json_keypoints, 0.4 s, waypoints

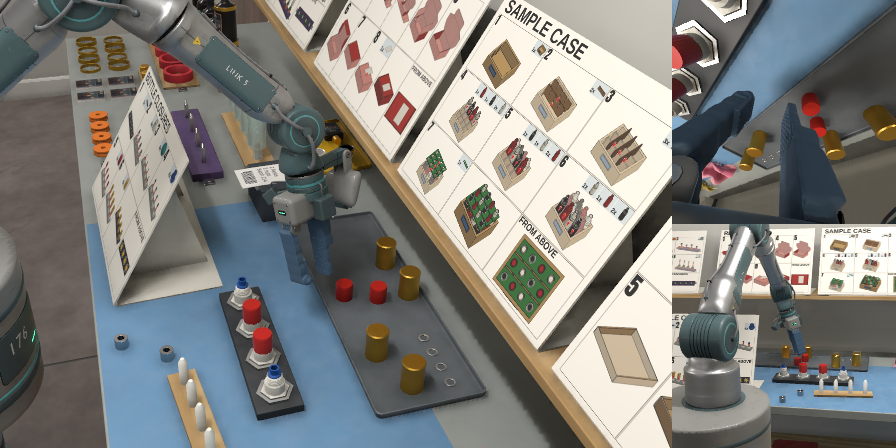R 662 99 85, 19 -18 -97, 66 75 -1, 38. Base. Camera 713 -993 881, -2 84 -54, 100 4 2
{"arm": {"points": [639.9, 120.5, 200.4, 643.0, 77.1, 84.9, 681.3, 120.4, 84.2]}, "base": [0.0, 0.0, 0.000]}

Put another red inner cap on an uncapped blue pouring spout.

{"arm": {"points": [674.6, 133.0, 194.2, 705.4, 95.2, 80.8, 719.2, 151.3, 80.6]}, "base": [0.2, 0.0, 0.000]}
